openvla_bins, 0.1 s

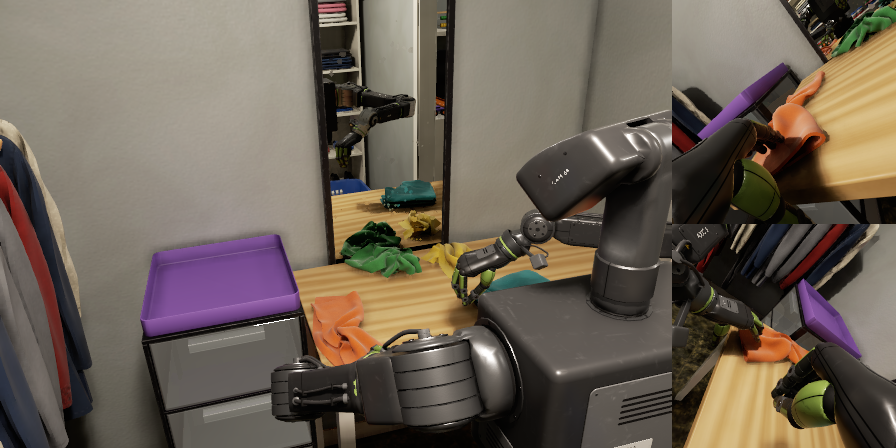R 295 169 1149, -11 87 48, -99 -12 -1, 0, tips 14 43 123, 21 51 126, 4 49 124, -13 51 122, -28 53 109. L 121 345 1148, -24 66 71, 55 70 -46, 96, tips 15 8 124, 21 -102 125, 4 -103 125, -13 -103 122, -27 -100 104. Base. Camera 1580, -6 -92 -40

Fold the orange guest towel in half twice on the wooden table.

128 128 128 128 128 128 0 128 128 128 128 128 128 128 128 128 128 128 128 128 128 128 128 130 129 128 128 128 254 128 128 128 128 128 128 128 128 128 128 128 128 128 128 128 128 128 128
